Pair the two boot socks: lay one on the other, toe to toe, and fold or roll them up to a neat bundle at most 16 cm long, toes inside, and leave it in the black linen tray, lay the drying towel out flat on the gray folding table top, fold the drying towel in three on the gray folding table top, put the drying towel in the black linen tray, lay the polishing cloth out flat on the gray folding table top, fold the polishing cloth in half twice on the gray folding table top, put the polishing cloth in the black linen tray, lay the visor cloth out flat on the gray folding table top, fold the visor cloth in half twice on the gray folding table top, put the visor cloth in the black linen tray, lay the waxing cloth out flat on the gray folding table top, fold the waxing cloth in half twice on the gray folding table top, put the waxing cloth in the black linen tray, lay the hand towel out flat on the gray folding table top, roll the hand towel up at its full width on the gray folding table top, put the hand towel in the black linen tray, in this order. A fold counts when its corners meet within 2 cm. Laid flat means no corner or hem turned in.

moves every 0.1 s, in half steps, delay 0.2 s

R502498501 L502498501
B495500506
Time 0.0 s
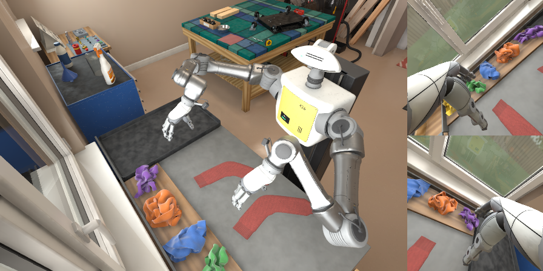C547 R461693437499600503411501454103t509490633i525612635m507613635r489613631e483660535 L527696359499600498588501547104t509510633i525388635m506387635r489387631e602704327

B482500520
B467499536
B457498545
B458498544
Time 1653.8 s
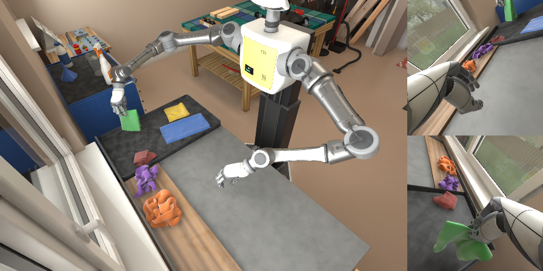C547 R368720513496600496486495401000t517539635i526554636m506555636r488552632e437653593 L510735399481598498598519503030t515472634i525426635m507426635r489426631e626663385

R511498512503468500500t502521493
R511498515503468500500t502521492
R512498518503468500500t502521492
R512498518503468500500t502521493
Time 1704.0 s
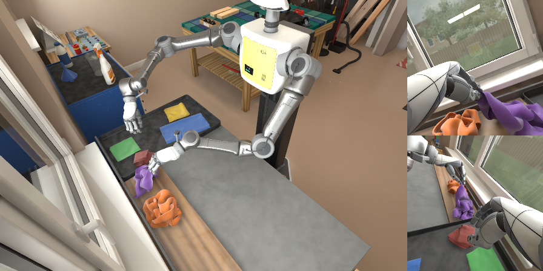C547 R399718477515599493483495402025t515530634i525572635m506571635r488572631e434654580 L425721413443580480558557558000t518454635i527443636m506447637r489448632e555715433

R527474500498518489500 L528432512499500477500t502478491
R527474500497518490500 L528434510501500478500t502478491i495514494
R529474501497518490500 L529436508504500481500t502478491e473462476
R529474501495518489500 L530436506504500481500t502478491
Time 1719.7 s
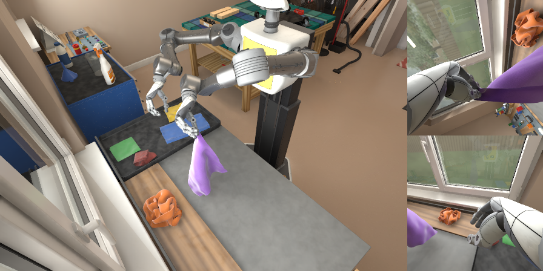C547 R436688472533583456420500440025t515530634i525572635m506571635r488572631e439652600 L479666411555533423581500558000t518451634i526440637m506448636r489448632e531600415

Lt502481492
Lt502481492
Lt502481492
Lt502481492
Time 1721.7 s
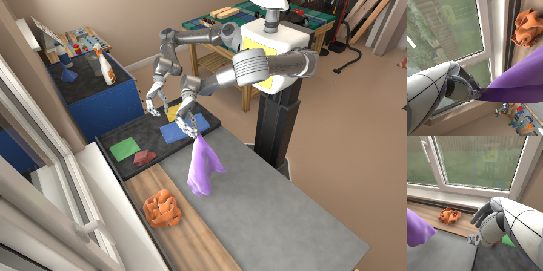C547 R436688472533583456420500440025t515530634i525572635m506571635r488572631e439652600 L479666411555533423581500558000t518451634i526440637m506448636r489448632e531600415

Lt502481492
Lt502481492
Lt502481492
Lt502481492
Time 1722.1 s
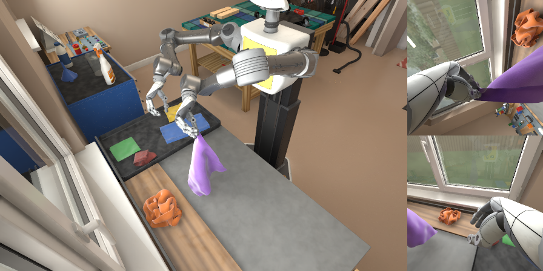C547 R436688472533583456420500440025t515530634i525572635m506571635r488572631e439652600 L479666411555533423581500558000t518451634i526440637m506448636r489448632e531600415

Lt502481492
Lt502481492
Lt502481492
Lt502481492
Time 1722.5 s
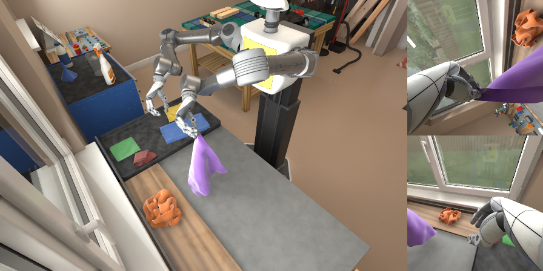C547 R436688472533583456420500440025t515530634i525572635m506571635r488572631e439652600 L479666411555533423581500558000t518451634i526440637m506448636r489448632e531600415

Lt502481492
Lt502481492
Lt502481492
Lt502481492
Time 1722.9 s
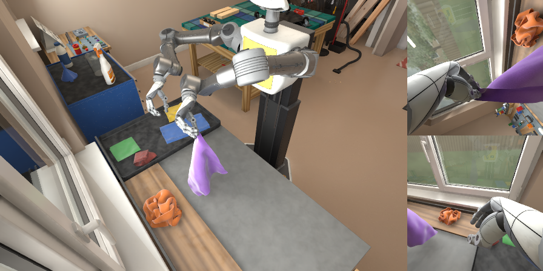C547 R436688472533583456420500440025t515530634i525572635m506571635r488572631e439652600 L479666411555533423581500558000t518451634i526440637m506448636r489448632e531600415

Lt502481492
Lt502481492
Lt502481492
Lt502481492
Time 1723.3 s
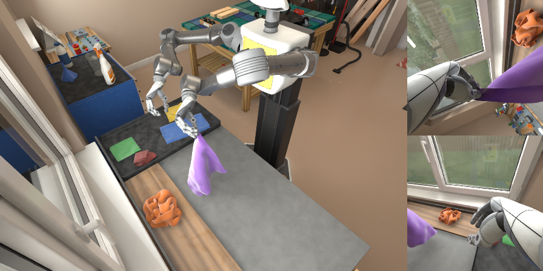C547 R436688472533583456420500440025t515530634i525572635m506571635r488572631e439652600 L479666411555533423581500558000t518451634i526440637m506448636r489448632e531600415

Lt502481492
Lt502481492
Lt502481492
Lt502481492
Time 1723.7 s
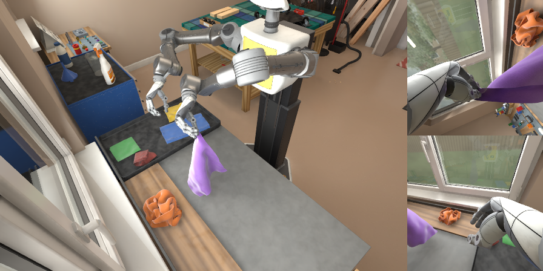C547 R436688472533583456420500440025t515530634i525572635m506571635r488572631e439652600 L479666411555533423581500558000t518451634i526440637m506448636r489448632e531600415

Lt502481492
Lt502481492
Lt502481492
Lt502481492
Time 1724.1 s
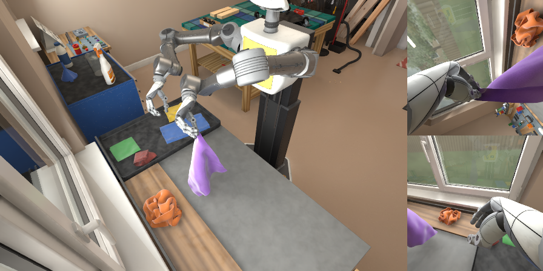C547 R436688472533583456420500440025t515530634i525572635m506571635r488572631e439652600 L479666411555533423581500558000t518451634i526440637m506448636r489448632e531600415

Lt502481492
Lt502481492
R503498500500498500500 L504498501502502501500t502481492e500494503
R503500500 L506498502503508502500t502481492e505482503
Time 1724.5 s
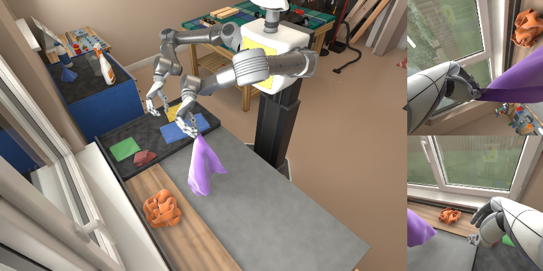C547 R436688472533583456420500440025t515530634i525572635m506571635r488572631e439652600 L479666411555533423581500558000t518451634i526440637m506448636r489448632e531600415

R502504501498496499500 L508496506506516502500t502481492
R503506500498496499500 L510496507510522502500t502481492
R503508500498494499500 L511496508513526502500t502481492
R503508500497494498500 L511494505513526502500t502481492
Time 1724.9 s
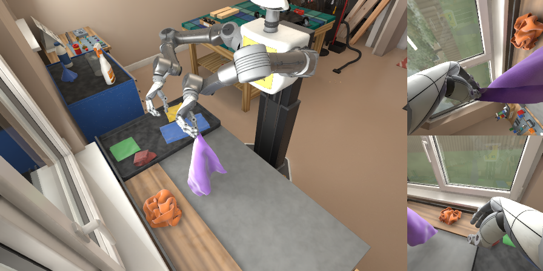C547 R436689472534583456421500439025t515530634i525572635m506571635r488572631e439652600 L479666412550536421585500553000t518451634i526440637m506448636r489448632e533597414

R502508501497494498500 L510494507513526502500t502481492
R500508503497494498500 L510494510513526502500t502481492e540486474
R500508500497494498500 L511494508513526502500t502481492
R503508500497494498500 L511496508513526502500t502480492
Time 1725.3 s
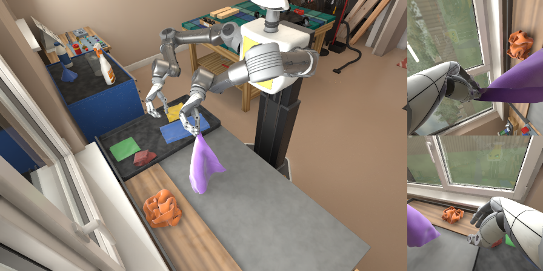C547 R436691472537582456423500436025t515530634i525572635m506571635r488572631e439652601 L480665414533544417593497536000t518451634i526441637m506448636r489448632e541594409

R503508500498494499500 L513498506513526502500t502480492
R501508498498494499500 L513496506513526502500t502480492
R501506498498494496500 L511496505513526502500t502480492
R503506500498494496500 L511496505513528502500t502480491
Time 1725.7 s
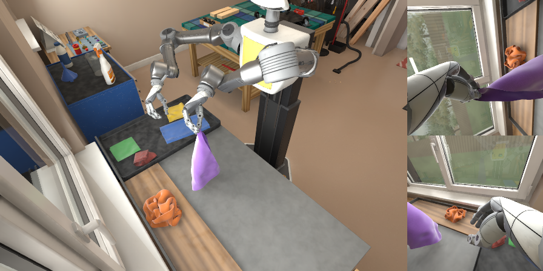C547 R436693472541580456427500432025t515530634i525572635m506571635r488572631e439652602 L482665416516552416599496517000t518451635i526441637m506448636r489448632e550592403

R503506500498494499500 L511494505513528502500t502480491
R503506500498496499500 L510494507513526502500t502480491e557504471
R503506500497496498500 L508496506513526502500t502480491
R502508501497494498500 L509496504513526502500t502480491
